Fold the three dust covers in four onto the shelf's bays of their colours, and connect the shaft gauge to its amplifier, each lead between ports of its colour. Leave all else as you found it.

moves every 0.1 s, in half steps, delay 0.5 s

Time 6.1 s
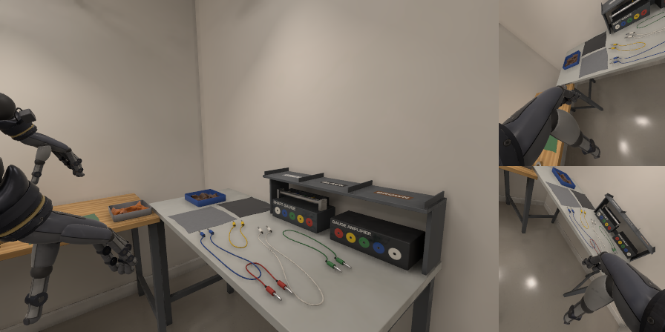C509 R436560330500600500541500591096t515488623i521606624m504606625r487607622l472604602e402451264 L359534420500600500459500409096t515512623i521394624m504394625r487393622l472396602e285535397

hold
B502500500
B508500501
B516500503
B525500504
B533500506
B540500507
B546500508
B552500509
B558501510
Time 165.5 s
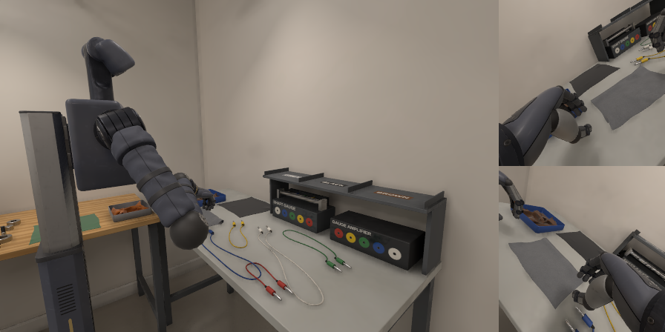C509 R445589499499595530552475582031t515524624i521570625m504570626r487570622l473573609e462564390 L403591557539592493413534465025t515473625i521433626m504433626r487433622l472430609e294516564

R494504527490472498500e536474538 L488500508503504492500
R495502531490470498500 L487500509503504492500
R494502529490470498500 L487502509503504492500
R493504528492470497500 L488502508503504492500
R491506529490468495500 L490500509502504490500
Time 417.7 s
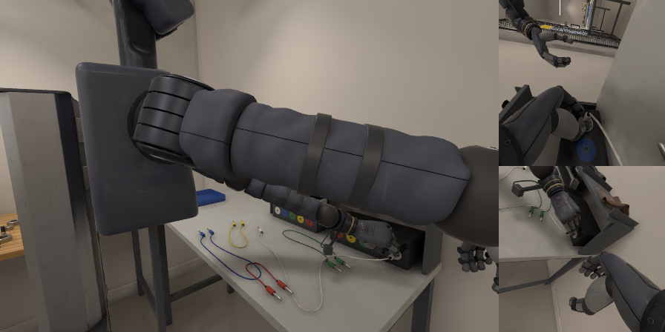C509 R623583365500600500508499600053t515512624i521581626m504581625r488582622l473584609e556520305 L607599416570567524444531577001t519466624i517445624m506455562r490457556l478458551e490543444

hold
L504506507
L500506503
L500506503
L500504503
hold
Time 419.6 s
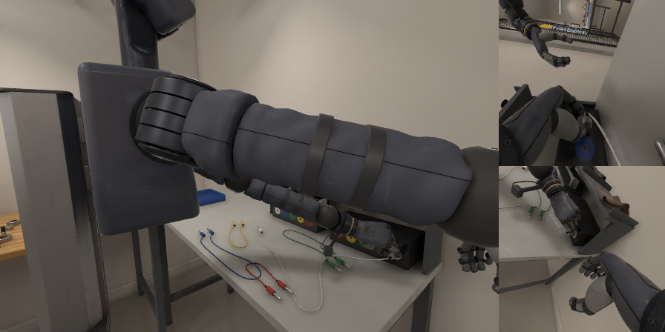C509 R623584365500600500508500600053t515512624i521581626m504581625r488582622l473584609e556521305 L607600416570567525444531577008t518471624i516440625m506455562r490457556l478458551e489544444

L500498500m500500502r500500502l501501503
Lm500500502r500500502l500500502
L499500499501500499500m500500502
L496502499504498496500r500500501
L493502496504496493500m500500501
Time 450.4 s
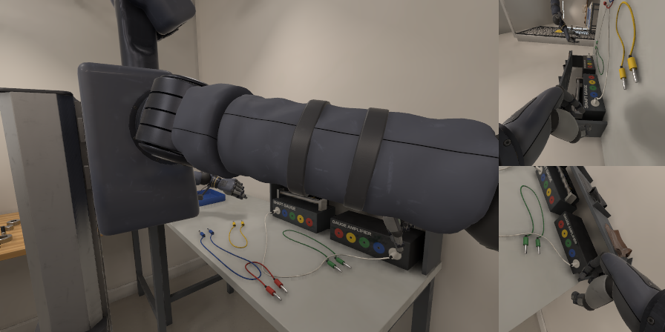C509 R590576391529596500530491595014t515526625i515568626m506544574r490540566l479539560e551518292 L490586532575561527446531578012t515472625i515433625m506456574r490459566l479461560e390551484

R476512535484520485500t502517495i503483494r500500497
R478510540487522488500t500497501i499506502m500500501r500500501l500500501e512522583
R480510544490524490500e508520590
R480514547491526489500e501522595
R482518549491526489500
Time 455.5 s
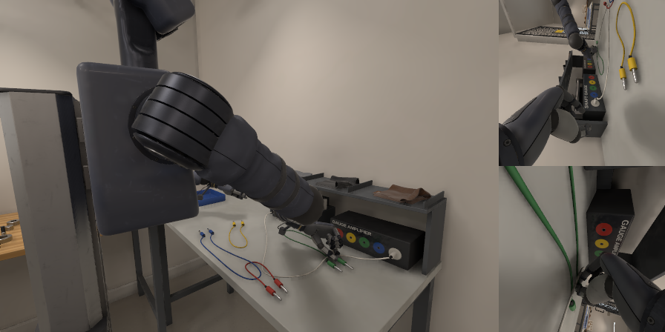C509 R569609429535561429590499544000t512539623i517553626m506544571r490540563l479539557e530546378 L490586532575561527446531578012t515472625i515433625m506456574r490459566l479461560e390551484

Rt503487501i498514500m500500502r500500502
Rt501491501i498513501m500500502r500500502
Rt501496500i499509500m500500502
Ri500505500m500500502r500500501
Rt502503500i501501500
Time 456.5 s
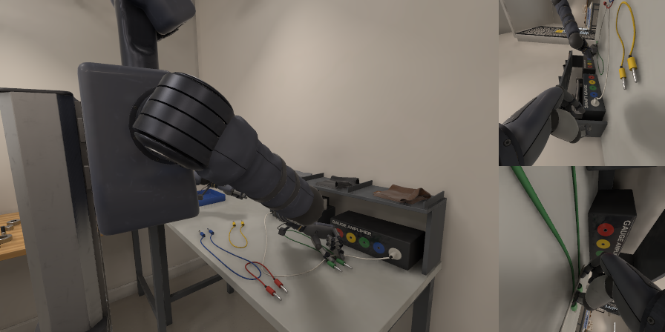C509 R569609429535561429590500544016t514527624i515571625m506544574r490541566l479539559e530546378 L490586532575561527446531578012t515472625i515433625m506456574r490459566l479461560e390551484

Rt500503500i499497500m500500497l501501498
R497506503t500495502i497504501m500500497r500500497l501501498
Rt500492503i498507502m500500497l500500498
R501502499t500495502i499506502m500500499r499501500l499500500
Rm500500503r499500502l500499502
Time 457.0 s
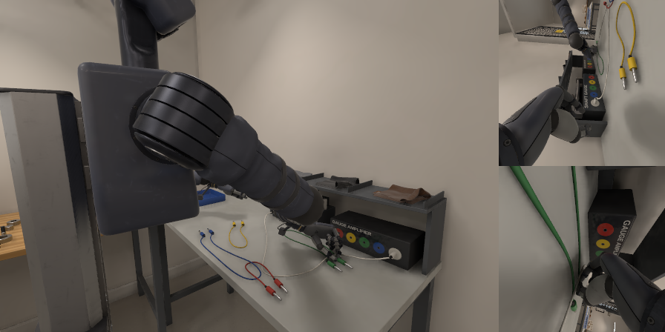C509 R569608429535561429590499544000t516542621i519558623m506544570r490540562l479540556e530546378 L490586532575561527446531578012t515472625i515433625m506456574r490459566l479461560e390551484

Rm500500505r500500504l500499504
Rm500500505r500500504
R501500499r500500503l500500502
R501494499m500500502l501500501
R503490497l501500501
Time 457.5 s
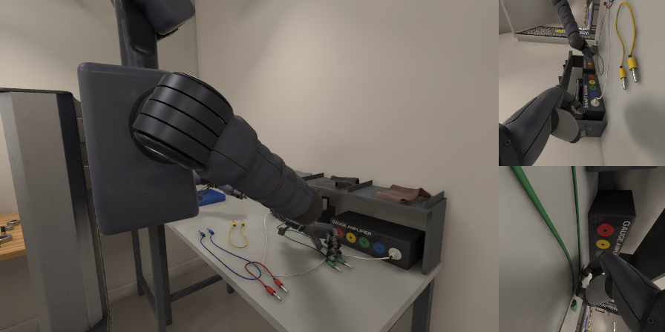C509 R569609429535561429590500544003t515535624i515563625m507544566r490541560l478540554e529546378 L490586532575561527446531578012t515472625i515433625m506456574r490459566l479461560e390551484

Rt500493500i499502500m500500502r500500502l500500502
hold
Ri500501500
hold
hold
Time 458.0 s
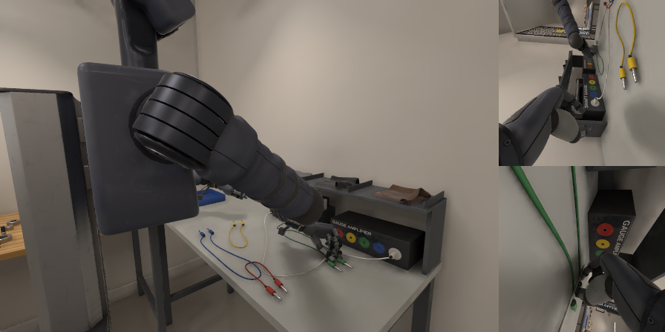C509 R569608429535561429590500544004t515535624i515564625m507544572r490541564l479539558e530546377 L490586533575561527446531578012t515472625i515433625m506456574r490459566l479461560e390551484

R500500500
hold
hold
R500500497
R503502494
R505504491
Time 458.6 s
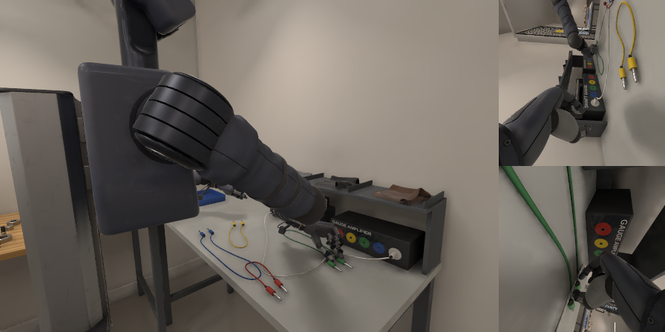C509 R569608429535561429590500544012t515528624i515566625m507544574r490541566l478539560e531546377 L490586532575561527446531578012t515472625i515433625m506456574r490459566l479461560e390551484

R504504490
R504504493
R503504494
hold
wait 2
Rt500505500i500495500
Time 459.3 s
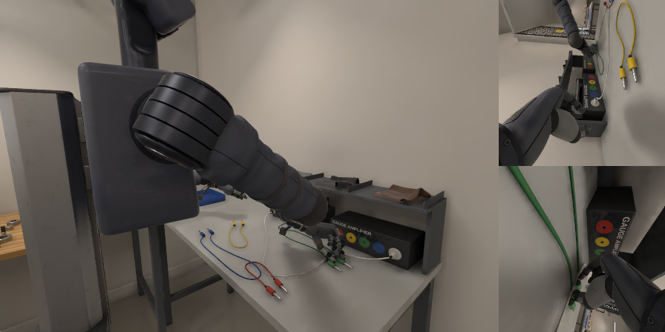C509 R569608427535561429590500544012t515528624i515566625m507544574r490541566l478539560e531546376 L490586532575561527446531578012t515472625i515433625m506456574r490459566l479461560e390551484

hold
Ri500495500
Rt500504500i500495500
Rt500504500i500495500
Rt500504500i501494500
Rt501506498i501492497r500500499
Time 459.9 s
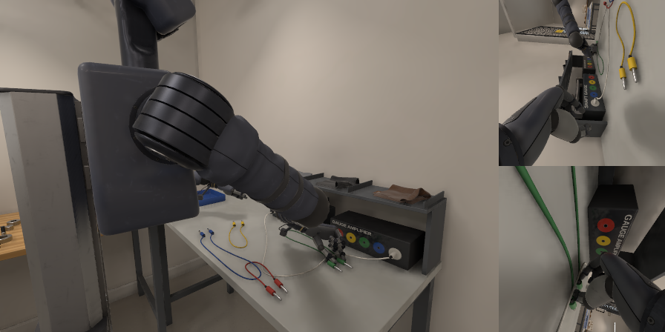C509 R570609426535561429590500544008t515530624i515564626m507544574r490541566l478539560e532546375 L490586532575561527446531578012t515472625i515433625m506456574r490459566l479461560e390551484

Rt503518493i504480491m500500497r500500497l501500498
Rt504529487i506471485
Rt503522491i504479491m500500497r500500497l501500497
Rm500500497r500500497
Rt502514495i503485494m500500497l501500498
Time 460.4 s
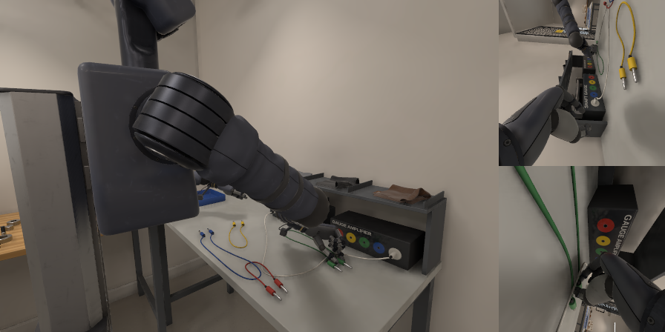C509 R570609427535561429590500544002t515534625i515560627m507544574r490541566l478539560e532546375 L490586532575561527446531578012t515472625i515433625m506456574r490459566l479461560e390551484

Rm500500497r500500497l500500498
Rm500500497l500500498
Rt502518494i503482493m500500497r500501497l500500498
R501494499t503523491i504477490m500500497r500501497l500501498
R503482497t503526489i504474488m500500497l500501498
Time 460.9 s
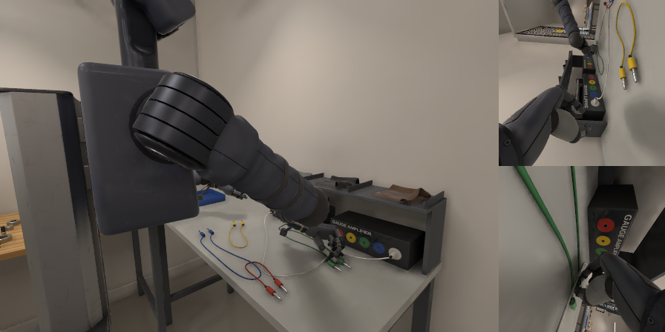C509 R570609426535561429590500544001t515535624i516558625m507544570r490540562l479539556e532546375 L490586532575561527446531578012t515472625i515433625m506456574r490459566l479461560e390551484

R506472497t503524490i504475489r500501498l500501498
R504468496t502516494i503483493m500501498l500501498
R503470497500498500500t502514495i502485494
R501472499501494501500r499501499l500501499
R499472501501488501500t503515495
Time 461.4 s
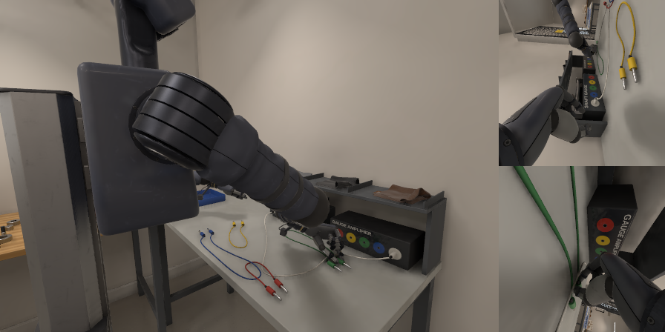C509 R570608426535561429590500544001t515535624i516558625m507544565r490541558l479540553e533546375 L490586533575561527446531578012t515472625i515433625m506456574r490459566l479461560e390551484

R494472500501486501500
R490472499503484503500
R489470500503482503500
R486470503503482503500
R485470505503482503500e521482484
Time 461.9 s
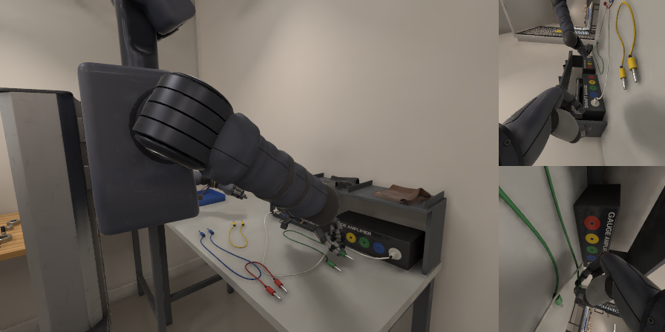C509 R571600426537562431588500547001t515535624i516558625m507545563r490542556l478542551e538543371 L490586533575561527446531578012t515472625i515433625m506456574r490459566l479461560e390551484

R482472505503482503500e521480484
R482474505503482503500
R480478506502480504500
R480480506503480503500
R480482506503480503500
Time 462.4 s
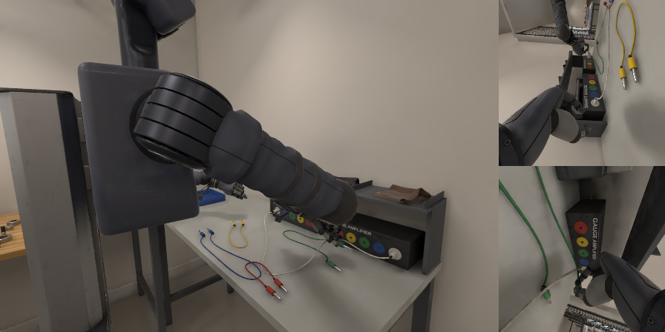C509 R568592427546565440579500561001t515535624i516558625m507545563r490543556l478542551e544539364 L490586532575561527446531578012t515472625i515433625m506456574r490459566l479461560e390551484

R482486508503480503500
R483490509503480503500
R482494510504480501500
R483496512504478498500
R483498512503478497500
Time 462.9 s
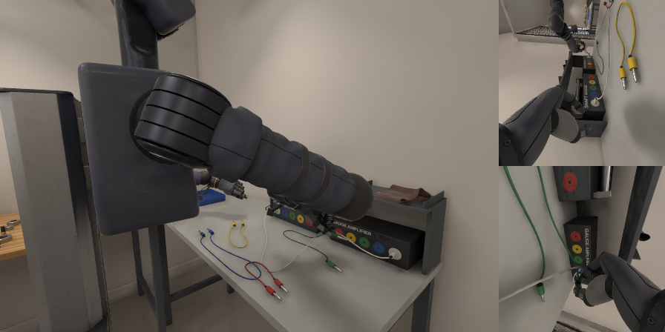C509 R563586429555568451567500574001t515535624i516558625m507545563r490543556l478542550e548536360 L490586532575561527446531578012t515472625i515433625m506456574r490459566l479461560e390551484

R481498515504478496500
R479498519506478497500
R478498520506478497500
R475500521504478496500e503492503
R475500521504478496500
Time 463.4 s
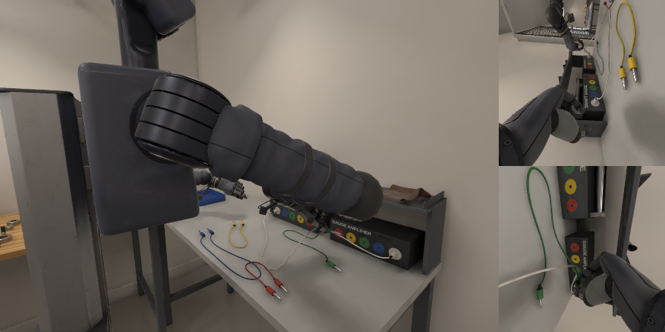C509 R559584432563569464551498586001t515535624i516558625m507545563r490543556l478542550e550535356 L490586532575561527446531578012t515472625i515433625m506456574r490459566l479461560e390551484

R472500523504478496500
R472502523506478497500
R474500525504478498500
R474500525503478497500
R472498526504476496500
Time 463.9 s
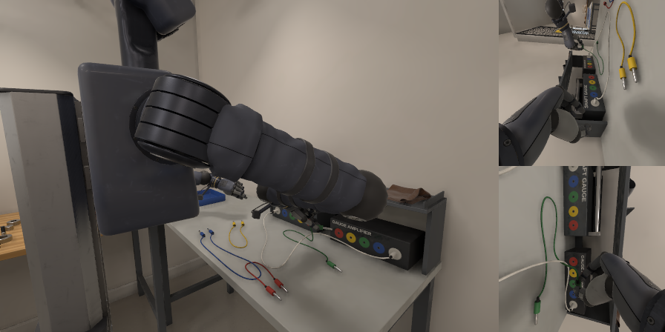C509 R554584437570568479534493594001t515535624i516558625m507545563r490543556l478542551e551534356 L490586532575561527446531578012t515472625i515433625m506456574r490459566l479461560e390551484

R471500528506476497500
R471500528506478497500e499494510
R472502526504478496500
R475500526504478496500
R477498528506478497500
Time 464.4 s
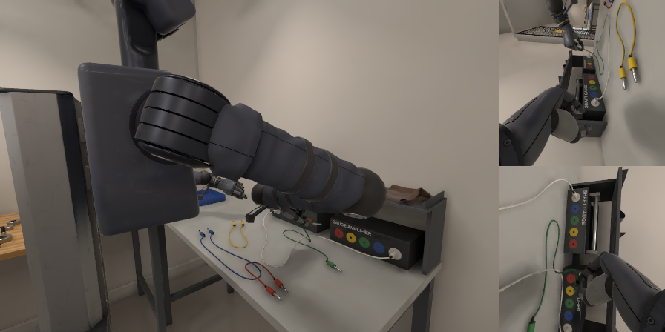C509 R546584445576566498512489599001t515535624i516558625m507545563r490543556l478542550e551534357 L490586532575561527446531578012t515472625i515433625m506456574r490459566l479461560e390551484

R478498529506478497500
R481500529504478498500
R481502532504480498500e497494511
R480506533506482500500e495498514
R476512537506484503500e491506516
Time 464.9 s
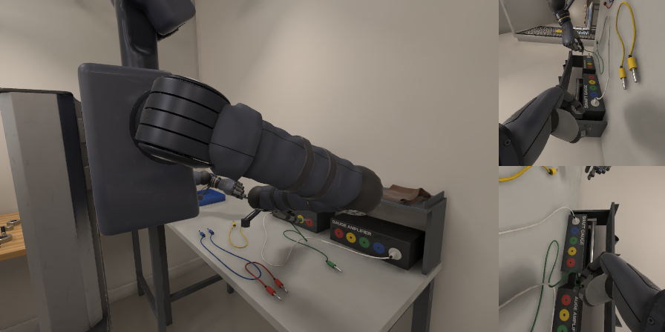C509 R539584454576562517491485598001t515535624i516558625m507545563r490543556l478542550e550533359 L490586533575561527446531578012t515472625i515433625m506456574r490459566l479461560e390551484

R476518540504484504500e485512519
R474520545506484503500e482512522
R477522544506484503500t501517494i503484494r500501500
R480522544504484501500t501515495i503486495
R484522543504484501500t501517494i503484494
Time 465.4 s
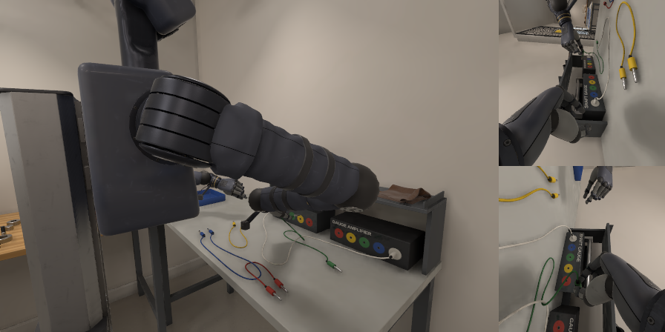C509 R534584462573560532474481595001t516535624i516558625m507545563r490543556l478542550e550532361 L490586532575561527446531578012t515472625i515433625m506456574r490459566l479461560e390551484

R486524541506484503500t502520492i503481492
R490524537506484503500t503523491i503477490
R494522533506484503500t504526489i503474488
R498520531506486503500t505524490i502475488
R501518528503486503500t505516494i502484493r500500499
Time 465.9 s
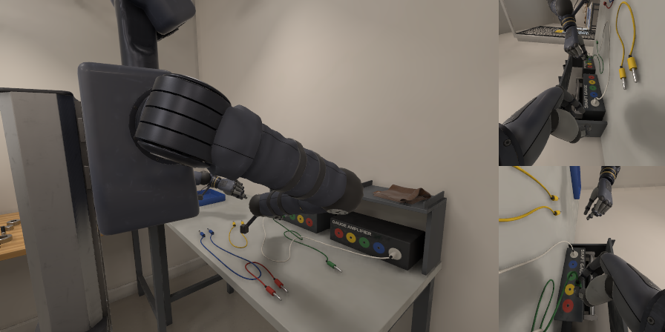C509 R527590476565560546460476588001t515535624i517558625m507545563r490543556l478542550e544537368 L490586532575561527446531578012t515472625i515433625m506456574r490459566l479461560e390551484

R505514524504486501500t505514495i501486494
R509510517504488501500
R515510514503490503500t505517494i503484494e493510502
R519508515t503515495i502486495e492508506
R522506518e486514506
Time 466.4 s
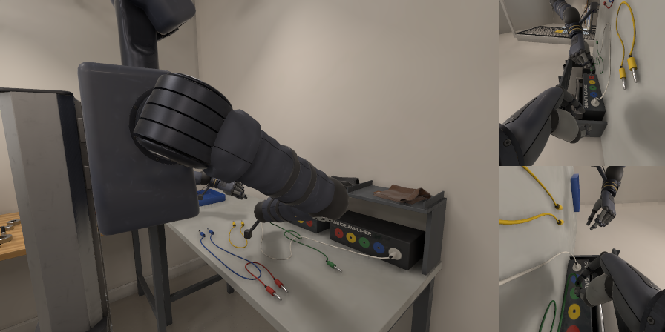C509 R525596486557559557449471581001t513536623i518557625m507545563r490543556l478542550e538542371 L490586532575561527446531578012t515472625i515433625m506456574r490459566l479461560e390551484

R523506519e480520503
R522504515e482518502
hold
R503500500501500499500
hold
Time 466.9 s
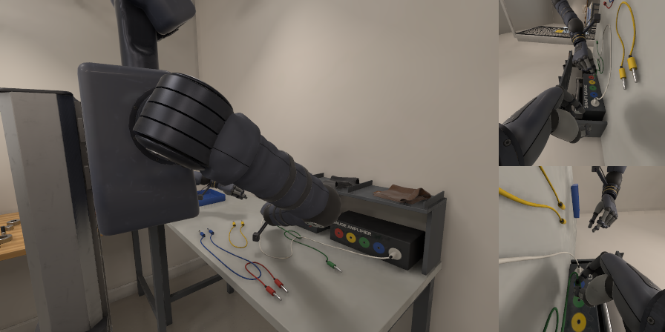C509 R528599491551559563443469576001t516535624i516558625m507545563r490543555l478542550e535546372 L490586532575561527446531578012t515472625i515433625m506456574r490459566l479461560e390551484

hold
Rt501514495
hold
hold
hold
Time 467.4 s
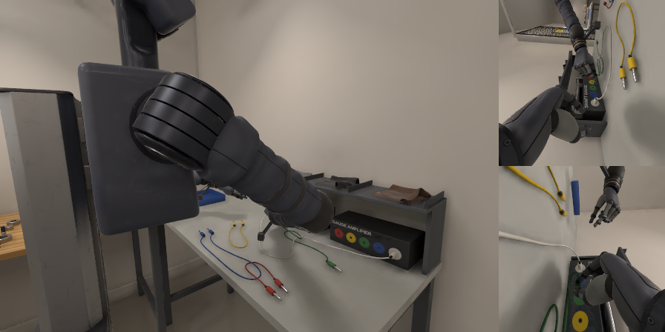C509 R531600493551558563442469576001t516535624i516558625m507545563r490543555l478542550e533548372 L490586532575561527446531578012t515472625i515433625m506456574r490459566l479461560e390551484

hold
hold
hold
R503498500500498500500
R508498500500494500500
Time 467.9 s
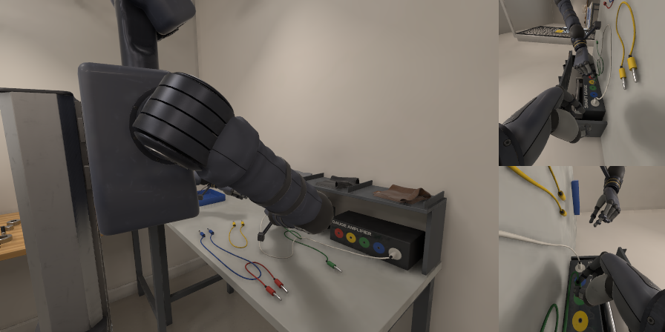C509 R531600493551558563443469576001t516535624i516558625m507545563r490543555l478542550e533548372 L490586532575561527446531578012t515472625i515433625m506456574r490459566l479461560e390551484

R513498501501492499500
R513498501501494499500
R511498503501496499500
R510498507
R507500507
R506500505
hold
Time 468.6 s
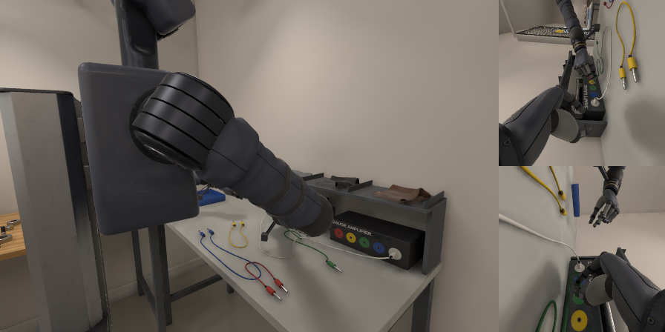C509 R534600494549558565439469573001t516535624i516558625m507545563r490543555l478542550e532550371 L490586532575561527446531578012t515472625i515433625m506456574r490459566l479461560e390551484

hold
hold
R501500501
R504500501499502501500
hold
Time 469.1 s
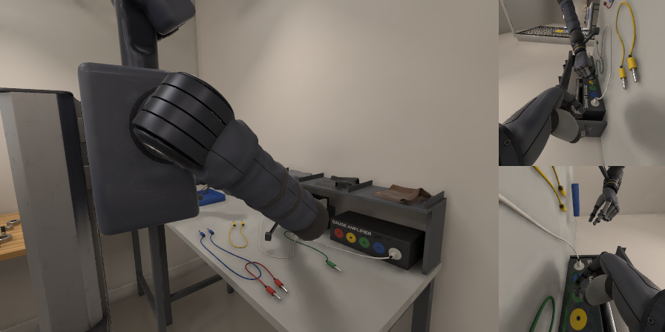C509 R536600495549557566438469572001t516535624i516558625m507545563r490543555l478542550e530552371 L490586533575561527446531578012t515472625i515433625m506456574r490459566l479461560e390551484

R503498503
R503502503
R504500504
R504500504
R504498504
R506498503
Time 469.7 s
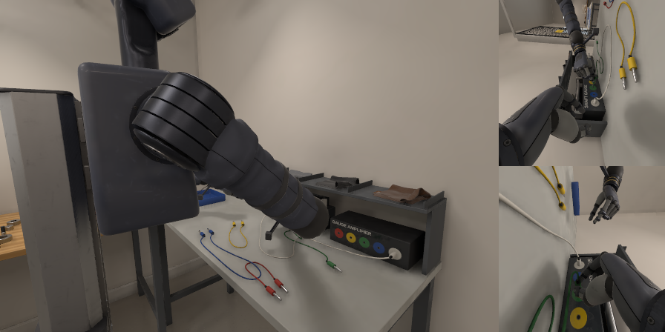C509 R536600495549558565439469573001t516535624i516558625m507545563r490543555l478542550e530551372 L490586533575561527446531578012t515472625i515433625m506456574r490459566l479461560e390551484

R507498504
R507500504
hold
R501500501
hold
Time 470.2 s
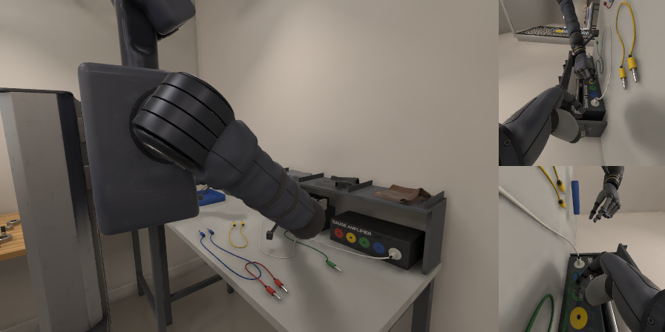C509 R537600496549558565439469573001t516535624i516558625m507545563r490543555l478542550e529552373 L490586533575561527446531578012t515472625i515433625m506456574r490459566l479461560e390551484

hold
R504500501
R506500503
R507500504t500516495i503483494r500500501
R509498505t501519493i504480492
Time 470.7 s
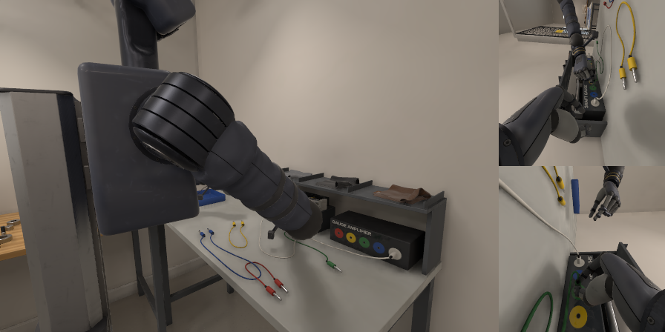C509 R538600497549558565439469573001t516535624i516558625m507545563r490543555l478542550e528552374 L490586532575561527446531578012t515472625i515433625m506456574r490459566l479461560e390551484

R511500505t501522491i504477489
R511500505t502526489i504474487
R510500507t502528487i502471484
R512502508t503531485i504468482
R512502508
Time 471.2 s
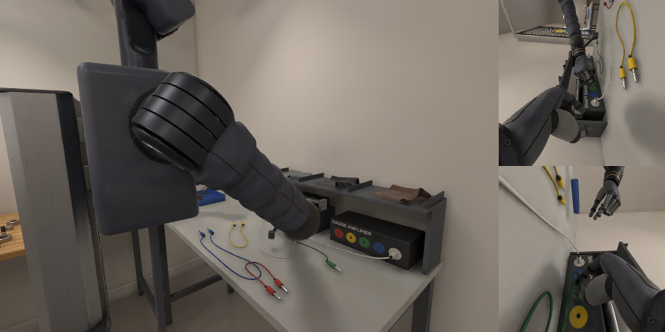C509 R539600498549558565439469573001t516535624i517558626m507545563r490543556l478542550e526553374 L490586532575561527446531578012t515472625i515433625m506456574r490459566l479461560e390551484

R516500509i506469483
R517500511
R519500512
R522500515e492490517
R522502515 L503504506
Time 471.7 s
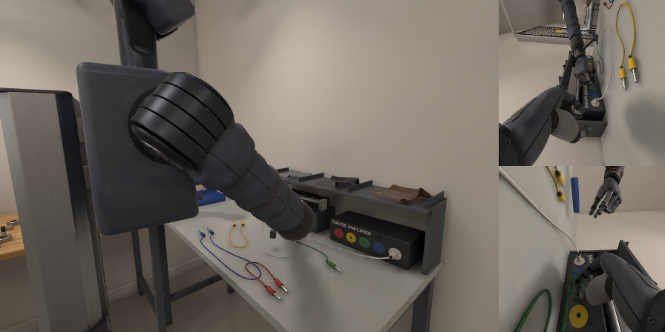C509 R540600499548558566439469573000t515536623i516557625m507545563r490543556l478542550e524554376 L490586532575561527446531578012t515472625i515433625m506456574r490459566l479461560e390551484

R519502512
R517500511
R514500511
R516500512
hold
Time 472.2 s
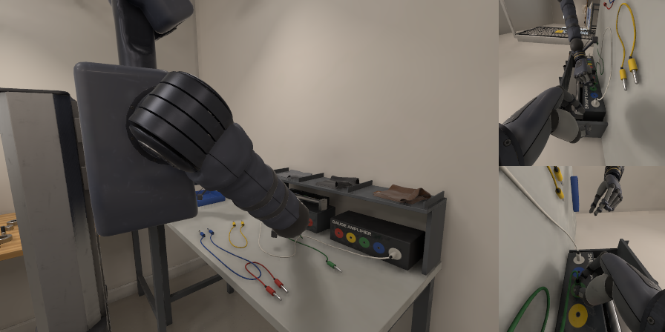C509 R542600500548558566439469573000t516536623i516557625m507545563r490543556l478542550e522553378 L490586532575561528446531578012t515472625i515433625m506456574r490459566l479461560e390551484

hold
hold
R514504508e503492506
R511504505
R510502504
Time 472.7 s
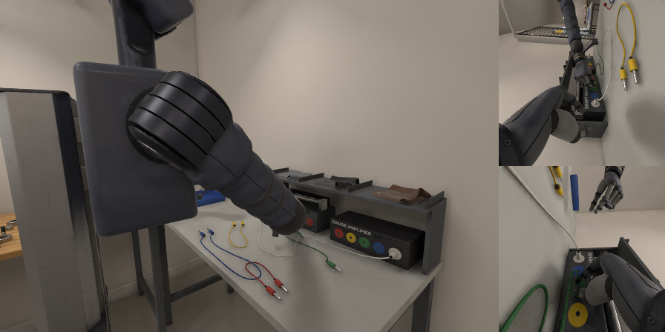C509 R543599501548558566439469573000t516535624i516557625m507545563r490543556l478542550e520552380 L489585532575560528446531578012t515472625i515433625m506456574r490459566l479461560e390551484

R506500503
R504500498
R501500499
hold
L501500499
hold
